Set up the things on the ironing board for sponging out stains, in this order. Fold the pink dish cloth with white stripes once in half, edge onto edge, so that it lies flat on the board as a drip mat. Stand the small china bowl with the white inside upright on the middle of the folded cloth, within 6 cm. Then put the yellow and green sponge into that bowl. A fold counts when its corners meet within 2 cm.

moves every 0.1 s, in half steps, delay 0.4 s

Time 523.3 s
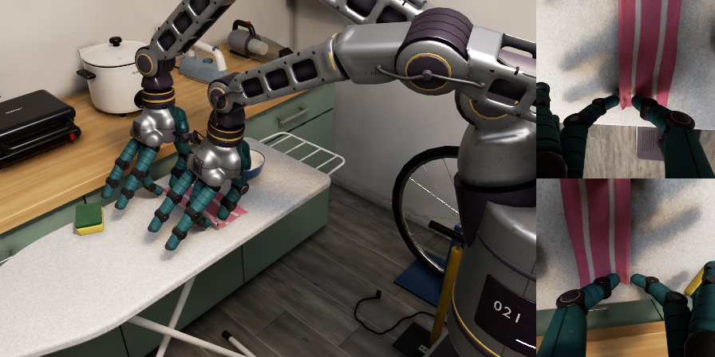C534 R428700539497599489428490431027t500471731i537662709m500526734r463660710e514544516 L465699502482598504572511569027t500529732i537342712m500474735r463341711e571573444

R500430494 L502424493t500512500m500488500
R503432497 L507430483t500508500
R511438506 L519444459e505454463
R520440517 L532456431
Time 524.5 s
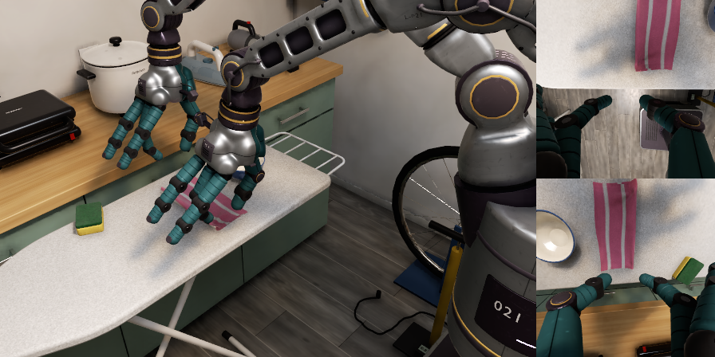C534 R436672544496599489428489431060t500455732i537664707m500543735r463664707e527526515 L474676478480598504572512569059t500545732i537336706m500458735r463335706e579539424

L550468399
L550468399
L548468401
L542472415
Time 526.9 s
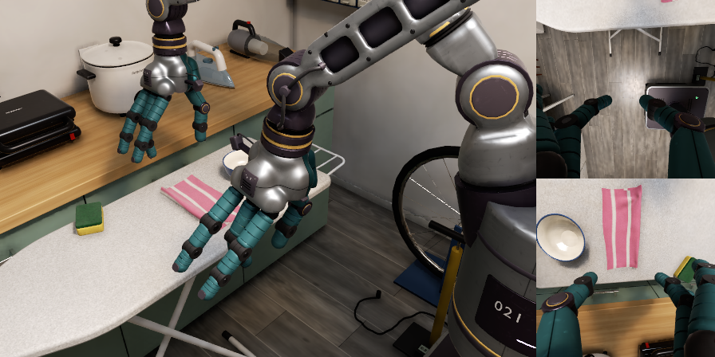C534 R439669546497599488428490431151t500409738i537636726m500588740r463633727e529524516 L497662429482598504572510569059t500545732i537336706m500458735r463335706e599513389

R506496500t500500499i500497501m500499500r500498501
R535498509503500500500t500508500i500492501m500493500r500492501
R577502523507500499500t500512500i500487501m500488500r500488500
R605502530510500499500t500510500i500488500m500489500r500489500 L506496500
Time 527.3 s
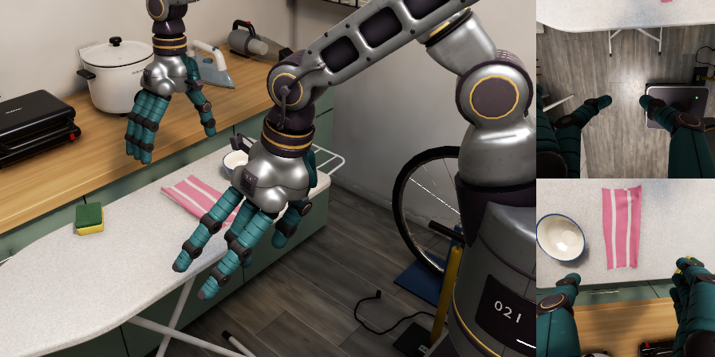C534 R439669546497599488428490431202t500384733i537618734m500617735r463617734e529524516 L497661429482598504572510569059t500545732i537336706m500458735r463335706e599513389

R611500532510500496500t500507499i500490499m500489499r500490499
R606502529510500496500t500505499i500490499m500489499r500489499
R599510530509500495500t500505500i500489500m500489500r500489500
R586520525506500495500t500506500i500495500m500495500r500495500
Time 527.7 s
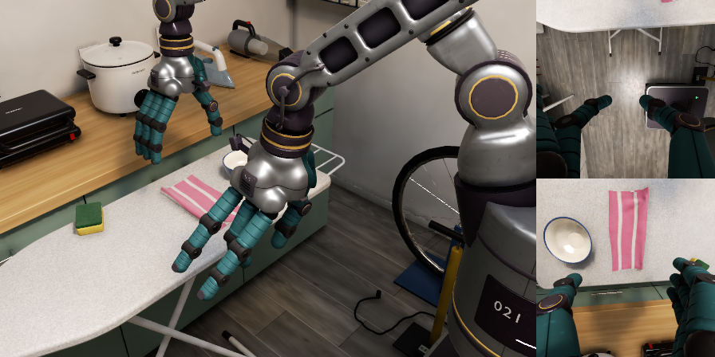C534 R446670549497600491428492431191t500390733i537609735m500609735r463609735e533520515 L497662429482598504572510569059t500545732i537336706m500458735r463335706e599513389

R574528523503500495500t500508500i500496500m500496500r500497500
R563532519t500500501m500497500r500497500
R556536517t500497499i500499500m500499500r500499500
R538526512t500502499r500499500
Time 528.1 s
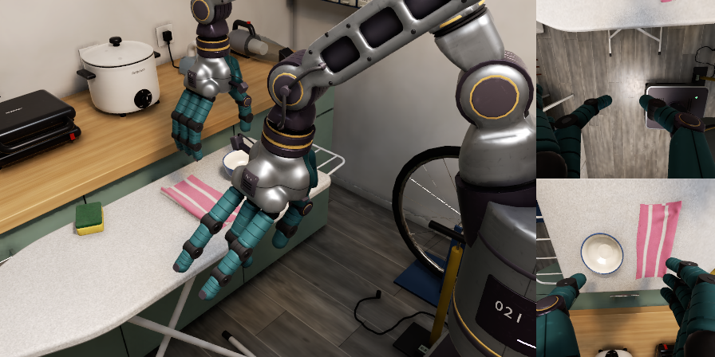C534 R468671555498600498428497430168t500398732i537595734m500594734r463594734e544511514 L497662429482598504572510569059t500545732i537336706m500458735r463335706e599513389

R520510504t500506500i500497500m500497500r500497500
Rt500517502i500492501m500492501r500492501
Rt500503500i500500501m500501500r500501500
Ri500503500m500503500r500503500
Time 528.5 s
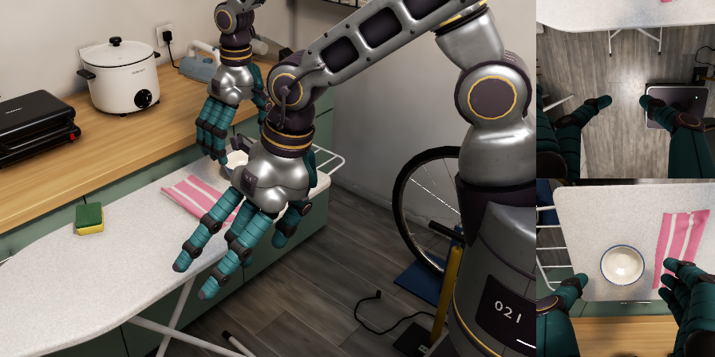C534 R481679559499600500428499430162t500401733i537591734m500591734r463591735e546510516 L497662429482598504572510569059t500545732i537336706m500458735r463335706e599513389

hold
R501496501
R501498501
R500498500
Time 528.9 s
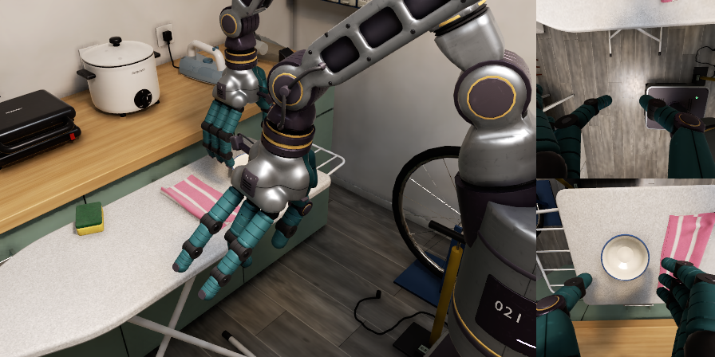C534 R484681560500600500428499430147t500411733i537587735m500586735r463586735e545510516 L497662429482598504572510569059t500545732i537336706m500458735r463335706e599513389

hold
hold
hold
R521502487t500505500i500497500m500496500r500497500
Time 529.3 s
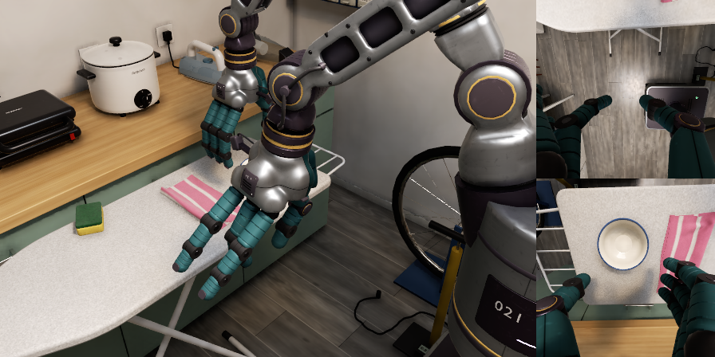C534 R483681560500600500428500430155t500407732i537591735m500590735r463590735e545511516 L497662429482598504572510569059t500545732i537336706m500458735r463335706e599513389

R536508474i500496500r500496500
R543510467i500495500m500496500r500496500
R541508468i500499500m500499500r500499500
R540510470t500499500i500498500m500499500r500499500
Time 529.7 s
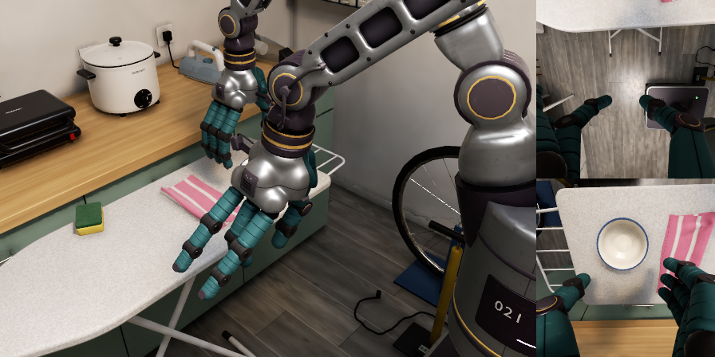C534 R483681560500600500428500430155t500407732i537591735m500590735r463590735e545511516 L497662429482598504572510569059t500545732i537336706m500458735r463335706e599513389

R536514471i500499500m500499500
R527522479t500503500i500497500m500497500r500497500
R515528490t500504500i500496500m500495500r500495500
R506532498t500510500i500495500m500495500r500495500
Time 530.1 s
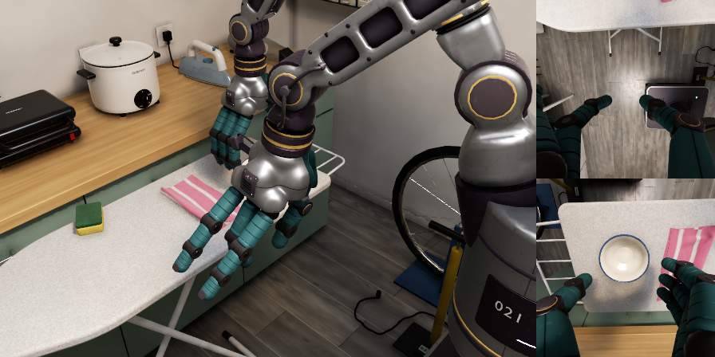C534 R490683555500600500428500430147t500411732i537587735m500587735r463587735e548508515 L497662429482598504572510569059t500545732i537336706m500458735r463335706e599513389

R503534500500500500500t500504500i500495500m500495500r500495500
R503530500t500502500i500495500m500495500r500495500
R503524500t500501500i500495500m500496500r500495500
R503512500t500502500i500497500r500497500
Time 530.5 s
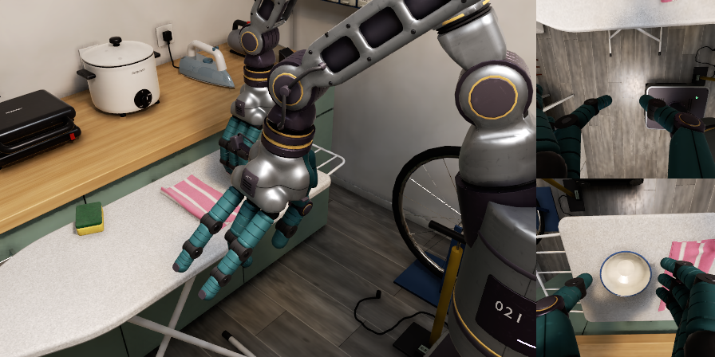C534 R496689549500600500428500430143t500412732i537584735m500584734r463584735e547508515 L497662429482598504572510569059t500545732i537336706m500458735r463335706e599513389

Rt500503500
Rt500501500i500499500m500499500r500499500
Rt500503500i500497500m500497500r500497500
Rt500504500i500495500m500495500r500495500
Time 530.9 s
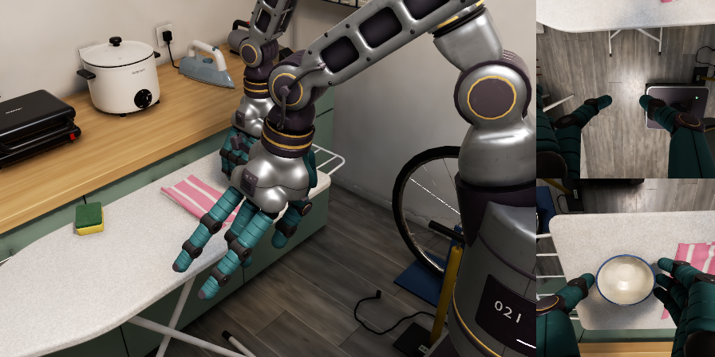C534 R496696549500600500428500430133t500416732i537578735m500578734r463578735e543512517 L497662429482598504572510569059t500545732i537336706m500458735r463335706e599513389

Rt500510500i500490500m500490500r500490500
Rt500511500i500488500m500488500r500488500
Rt500510500i500489500m500489500r500489500
Rt500507500i500495500m500499500r500495500
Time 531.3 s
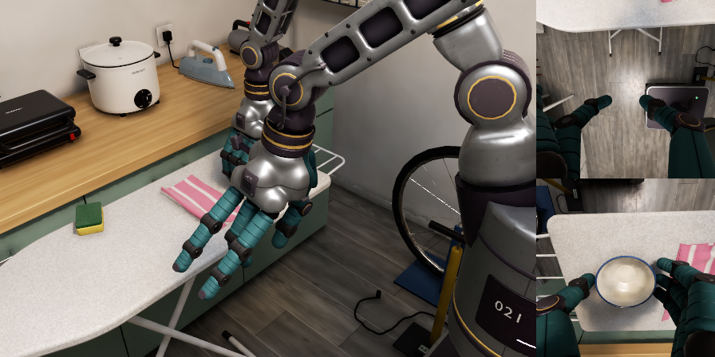C534 R496697549500600500428500430131t500418732i537577735m500577734r463577735e542513517 L497662429482598504572510569059t500545732i537336706m500458735r463335706e599513389

Rt500499500i500501500m500499500r500501500
Rt500501500i500501500m500497500r500501500
Rt500504500i500499500m500494500r500499500
Rt500505500
